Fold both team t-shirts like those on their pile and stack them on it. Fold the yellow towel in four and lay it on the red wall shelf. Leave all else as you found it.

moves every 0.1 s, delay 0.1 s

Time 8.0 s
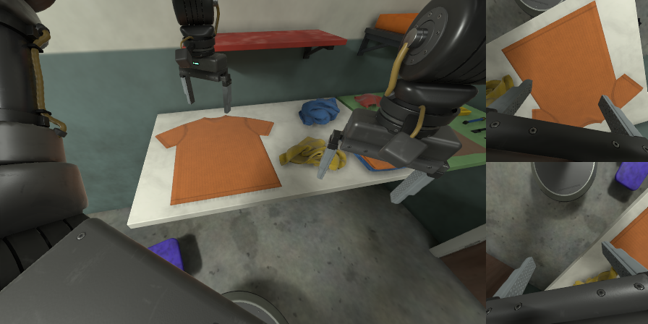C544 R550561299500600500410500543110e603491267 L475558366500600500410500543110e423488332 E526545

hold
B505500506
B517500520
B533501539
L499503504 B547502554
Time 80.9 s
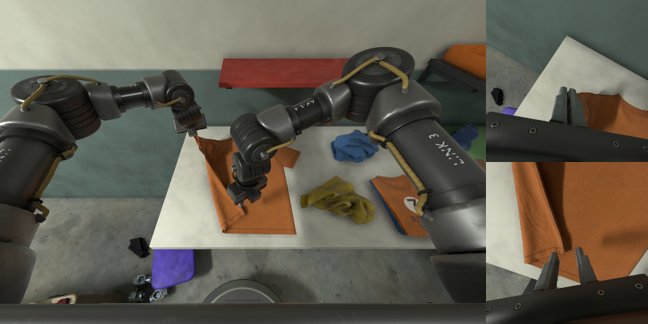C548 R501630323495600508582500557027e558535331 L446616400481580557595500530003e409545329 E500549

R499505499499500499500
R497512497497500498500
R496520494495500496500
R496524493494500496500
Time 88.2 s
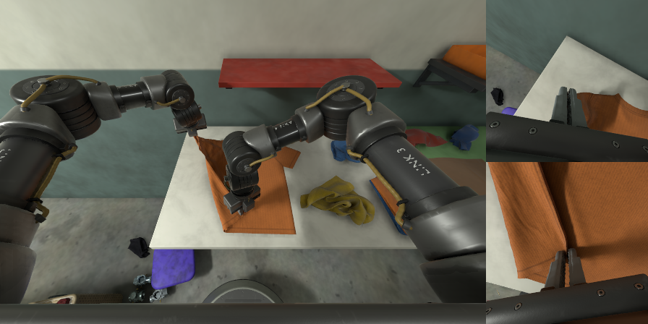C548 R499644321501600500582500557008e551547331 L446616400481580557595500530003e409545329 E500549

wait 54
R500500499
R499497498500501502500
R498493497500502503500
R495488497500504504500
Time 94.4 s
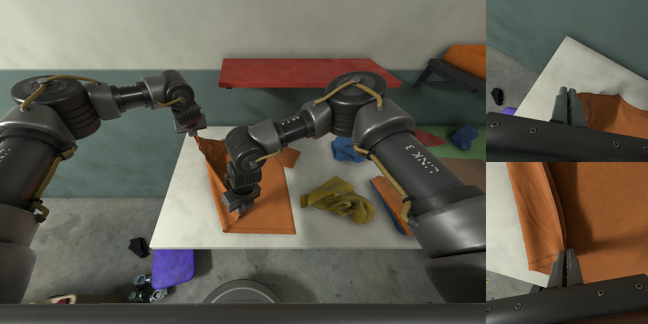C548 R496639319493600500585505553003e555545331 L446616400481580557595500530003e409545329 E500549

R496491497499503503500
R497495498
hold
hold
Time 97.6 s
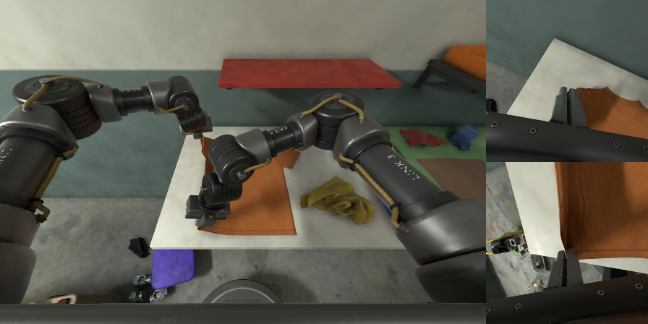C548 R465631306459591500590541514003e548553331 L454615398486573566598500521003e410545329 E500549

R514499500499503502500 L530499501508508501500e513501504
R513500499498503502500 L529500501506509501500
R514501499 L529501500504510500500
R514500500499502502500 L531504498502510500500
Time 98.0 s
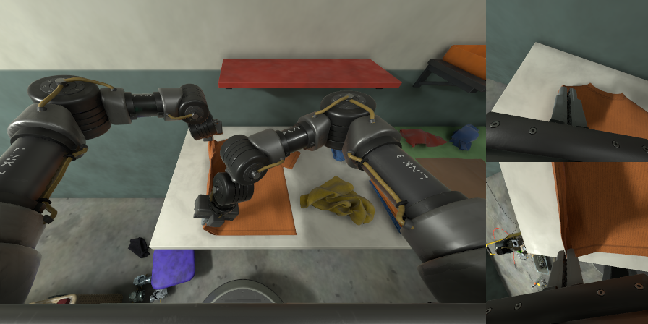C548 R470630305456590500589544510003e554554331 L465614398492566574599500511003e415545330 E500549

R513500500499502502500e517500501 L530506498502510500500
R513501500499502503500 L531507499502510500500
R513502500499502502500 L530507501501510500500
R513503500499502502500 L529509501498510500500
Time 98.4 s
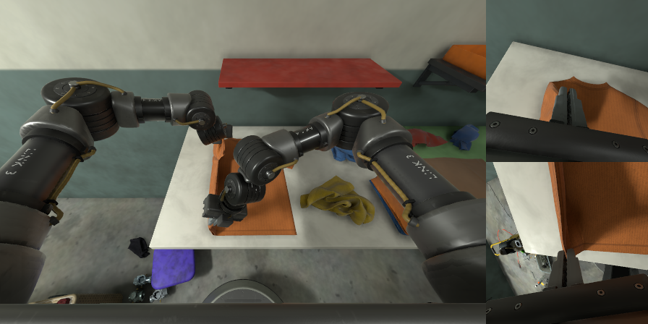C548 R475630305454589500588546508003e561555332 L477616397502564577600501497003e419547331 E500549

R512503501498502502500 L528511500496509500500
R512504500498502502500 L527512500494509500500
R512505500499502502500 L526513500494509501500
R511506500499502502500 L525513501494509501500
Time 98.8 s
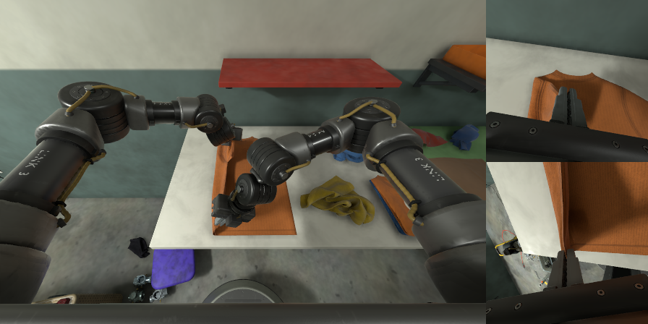C548 R480631306452587499587548505003e569558332 L487619398510567574599500487003e424550331 E500549

R511508501499502502500 L524515501494508501500
R510509500499501503500 L523516501493508501500
R509510499499501503500 L522518500493509502500
R508510499500501503500 L520518500493508502500
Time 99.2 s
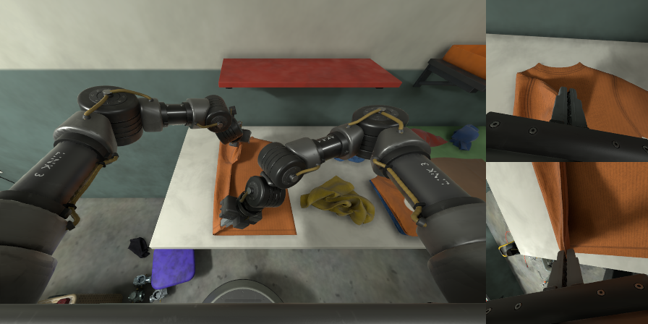C548 R484634306449586499586551502003e576562331 L497625398517573567597500475003e431552332 E500549

R507510499 L520519499493508502500
R507511500500500502500 L518521500494508502500
R506511500500500503500 L517522500494508503500
R505510500 L514519501495506502500
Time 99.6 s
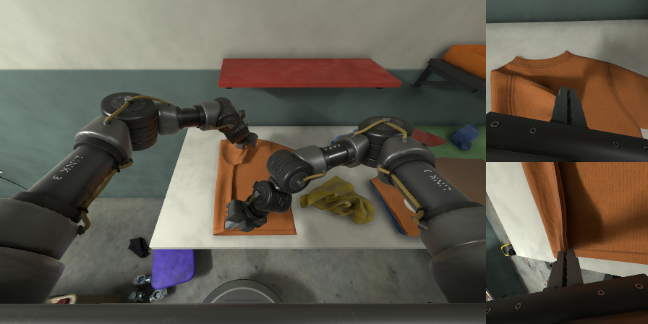C548 R487638305446584500584554501003e582568329 L505632398521579557594500465003e439556332 E500549

R503507499500500502500 L510514500496504501500
L505508499498502501500
R500502500
R499500500 L500500500
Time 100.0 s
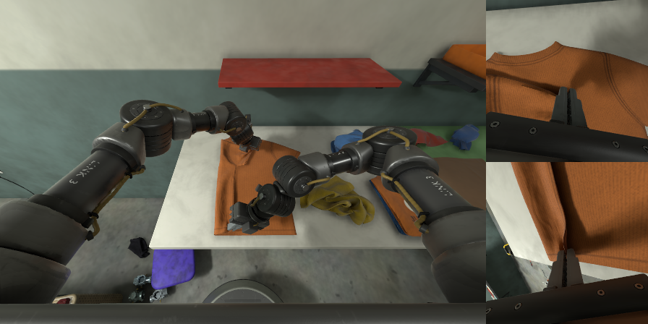C548 R489641305444583499583556501003e586573327 L510639398523584550591500458003e446559331 E500549

hold
hold
hold
R500500500500500500504 L500500500500500500514
L500500500500500500504
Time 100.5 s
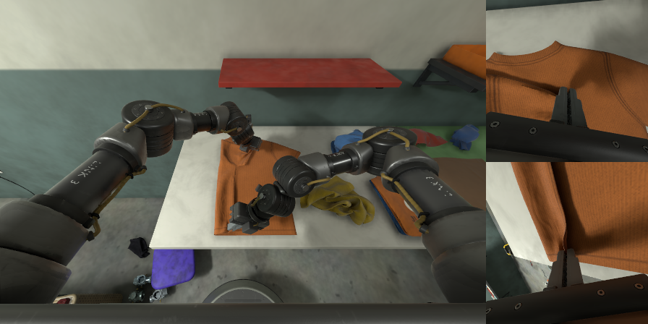C548 R489642305444583500583556501003e586573327 L510640398523584550591500458003e446559331 E500549

R501499500500500500505 L501500499500500500509
R502499499 L501501499
R503499499500500500507 L502501499500500500513
L502501500
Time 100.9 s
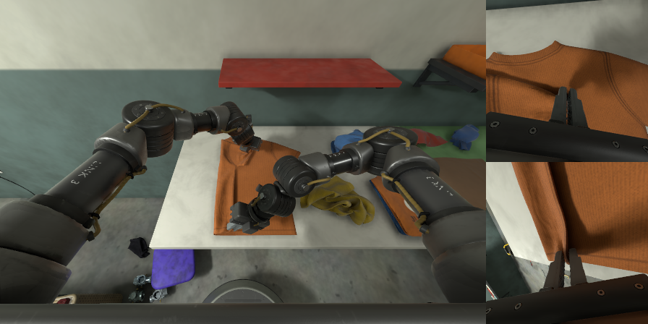C548 R489641305444583500583556501010e586573327 L510640398523584550591500458004e446559331 E500549

R502500500500500500503 L502500500500500500503
hold
R501499500500500499500 L502499499
R502496501500500498500 L505495498
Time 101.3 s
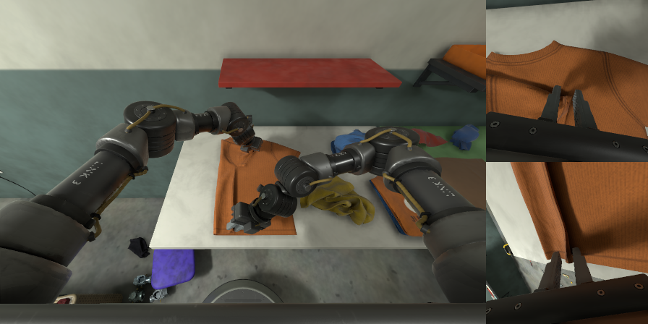C548 R490641305444583500583556501020e587573326 L511640398523584550591500458022e447560330 E500549

R505491501500500496505 L507488497500500500504
R511485500500500494500 L506481496
R517480500501501491500 L502478494499499500500
R524479503503502489500 L497479489496497501500
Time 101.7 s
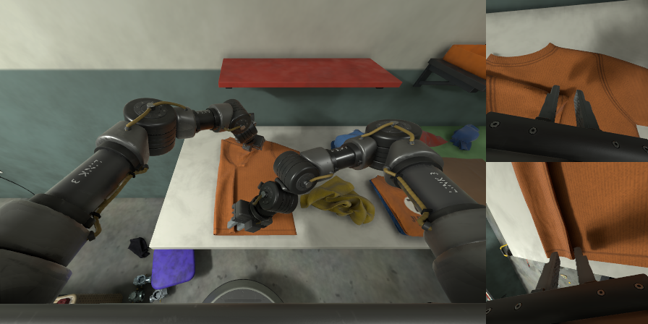C548 R492638305448585499585552501025e585567328 L513636397523584550591500458026e448557330 E500549

R531479508505504488500e493449506 L492481480494494502500e496480502
R540479515506505487500e501450502 L487483469492493503500e492479502
R546479521507505487504e510452497 L482484461491492503500e485480503
R549479526507505487500 L480484456491492503500
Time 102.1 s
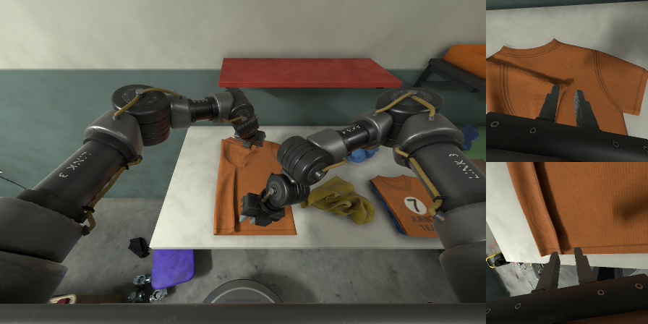C548 R503630308461592507592539499025e583549330 L510629390518587546593500463026e446550331 E500549

R549481529507505488500 L480485453491492503500
R548482532506504488497 L482486449491493503500e487482500
R545484536506505488500 L485487446491493503500e493472498
R541488541507506487500 L488492443490492503500e501464496
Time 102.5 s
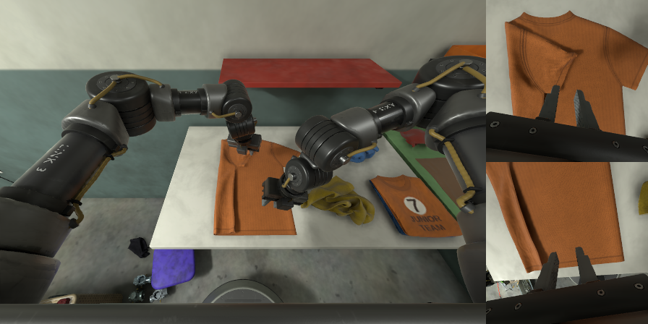C548 R520623318475595516596526496029e592536327 L504623375512592538596499472026e439544332 E500549

R534493546508508488500e499475495 L491496443490491503500e507465494
R527497552509509490500e493479497 L492500445489491502500e508472495
R520499556509510492500 L493502449489492502500e508479495
R515502557509510493500 L496502454490493501500e506488497
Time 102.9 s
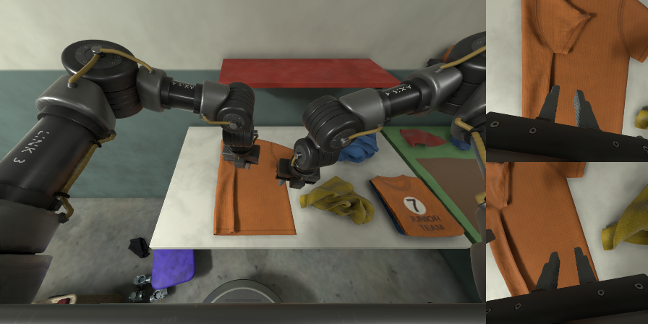C548 R536619337494596528599510488026e594526324 L499620351505596527599500484026e440531330 E500549

R512504558508509494500 L500501457491494501500e509487496
R509504558508508494500 L501500460491494501500e510487496
R506505557507508495500 L500501462491494501500e508492497
R506506556507508495500 L499500464492494501500
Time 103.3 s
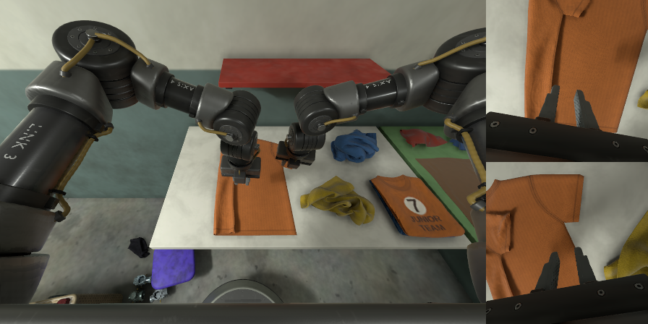C548 R541620359506592538597504477026e590528326 L498621334502599516600500493026e443526328 E500549

R505507552506507496500 L499501468493495501500
R503506542505505497500 L500501476495496500500
R501505528504503498500 L500501484496498500500
R499502514 L500500492
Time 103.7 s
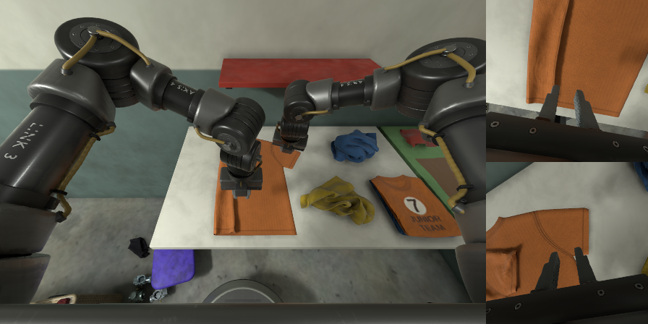C548 R544622378515589543595500468026e583532328 L498621322500600507600500500026e444526328 E500549

R499501504 L500500497
hold
hold
hold
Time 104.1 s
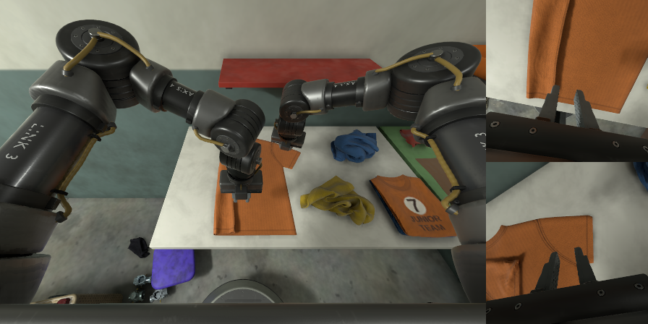C548 R543623382516588545594500467026e581533329 L498621320500600505600500501026e444526328 E500549

hold
B500500497
B500500485
B500500466
R502500500500501500500 L502500500 B500500449
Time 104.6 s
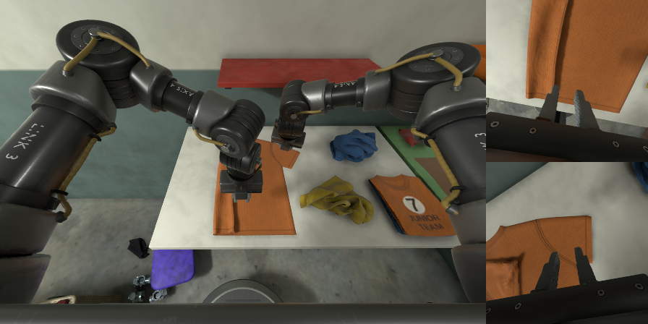C548 R543623382516588545594500467026e581533329 L498621320500600505600500501026e445526328 E500549

R504500499 B500500443
B500500447
L500499499 B500500462
R497499500 B500500480
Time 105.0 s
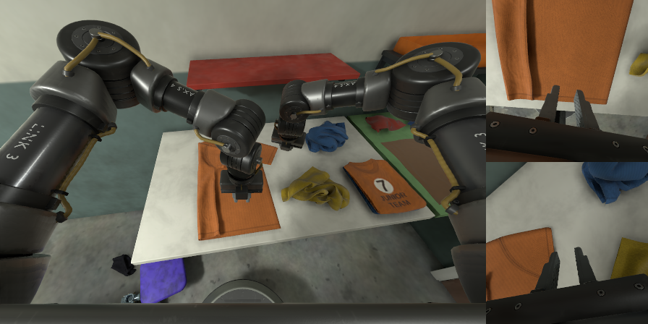C548 R544623382516588545594500466026e580533329 L498621320500600505600500501026e444526328 E500549

R496499501
L497500500
hold
L500500500
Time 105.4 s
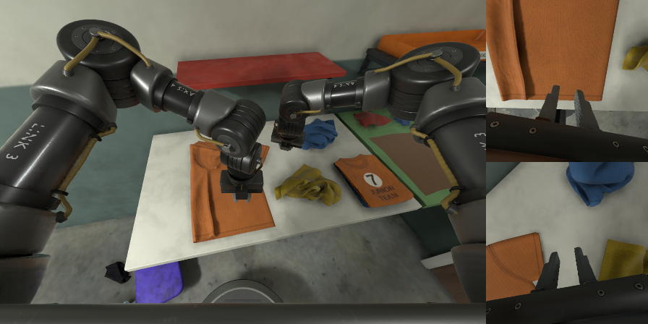C548 R543623382516588545594500466026e581533329 L498621320500600505600500501026e445526328 E500549

hold
hold
hold
R494503506 L508504497499498500500
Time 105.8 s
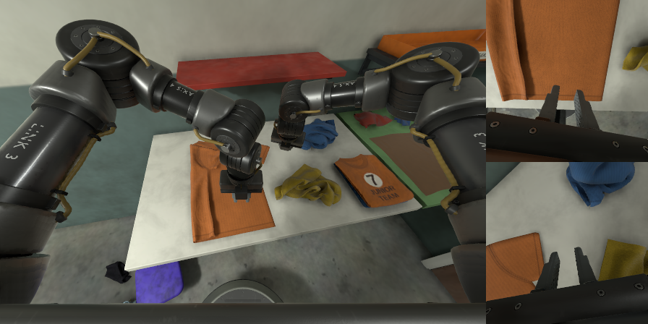C548 R543623382516588545594500466026e580533329 L498621320500600505600500501026e444526328 E500549

R488507513 L518509494499496500500
R480511522500499500500 L529516490498493500500
R476513528 L535521488498491500500
R473515530 L538523487498490499500
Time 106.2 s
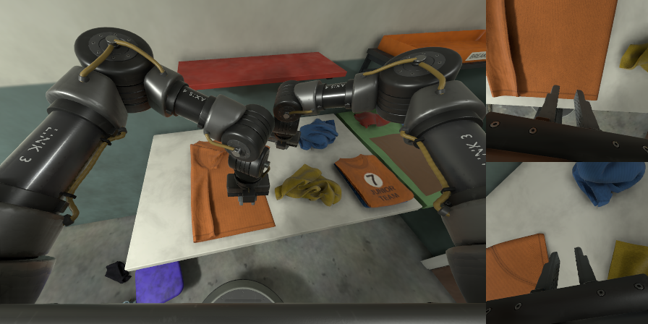C548 R539625387516588545594500466026e575536330 L504624318500600504600500505026e450529328 E500549

R474514529501499500500 L537522487498491499500
R479511524 L531517489498492499500
R485507518 L522511491499495500500
R492503510 L512505495500497500500
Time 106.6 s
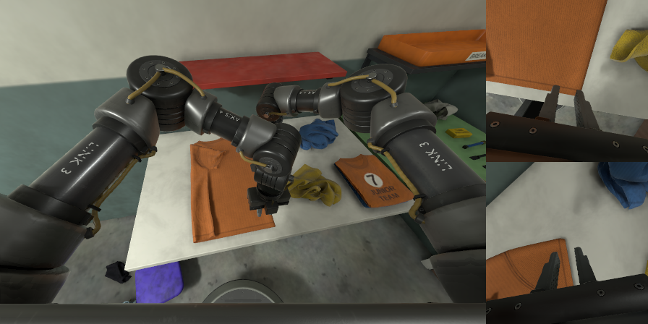C548 R530631398516588545595500467026e561543332 L518632313500600500598500518026e464538326 E500549

hold
hold
hold
hold
R501505502 L502504499
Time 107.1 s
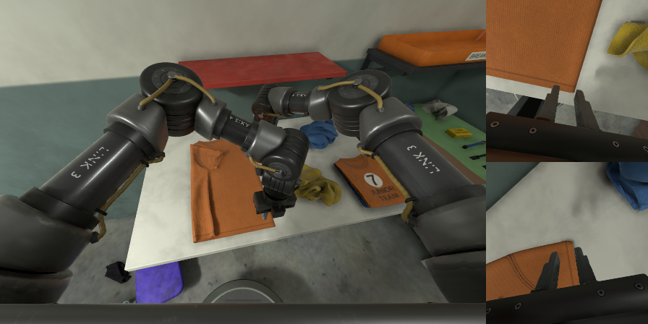C548 R528632400516588545595500468026e558545332 L521634312500600500598500520026e467539325 E500549

R501512503500501500505 L504510498500500500505
R501520505500503500500 L506517497
R500522505500504500500 L505521498
R500520504500503500497 L504519499500500500497
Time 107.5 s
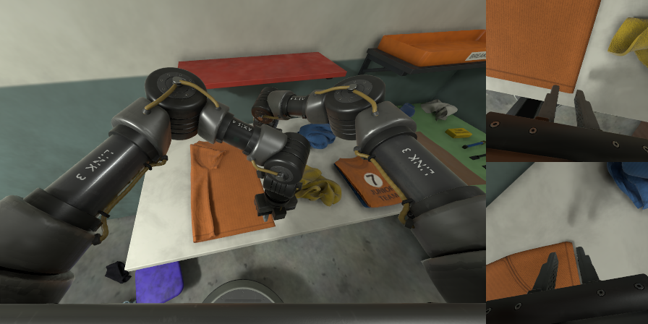C548 R528634401516588545594500467031e556548332 L522636312500600500598500520027e469542325 E500549

R500514502 L502515499
R500510500 L501511499
R500509498 L500510499
R500507499 L500507500
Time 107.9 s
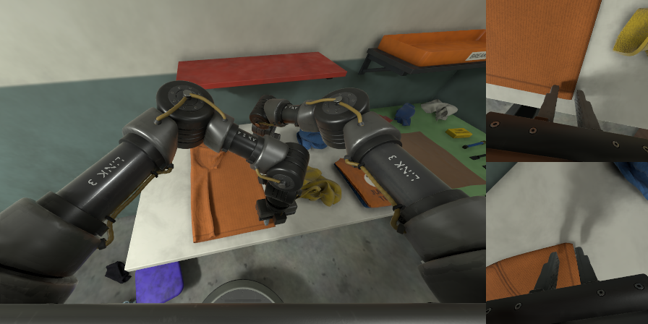C548 R528642402518588545593500464028e553554331 L523644311500600500598500520028e471547324 E500549

R500504500500500500494 L500505500500500500495
R500501501 L499502500
R499500501500500500495 L498502500500500500494
R498500502 L497502499
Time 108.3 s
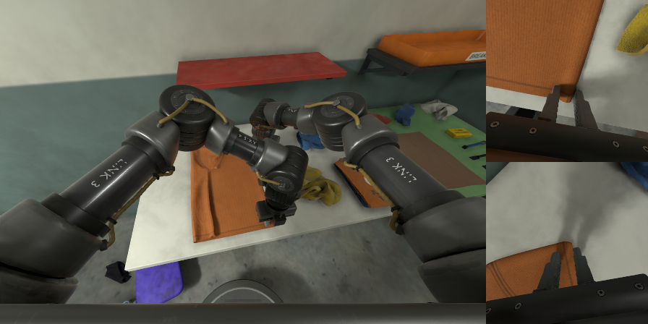C548 R528644402518588545593500464022e553555331 L523645311500600500598500520023e471549324 E500549

R497500501500500500494 L497502499500500499494
R496500501 L496501499
R496500501500500500497 L496501499500500500497
R496500501 L496502499
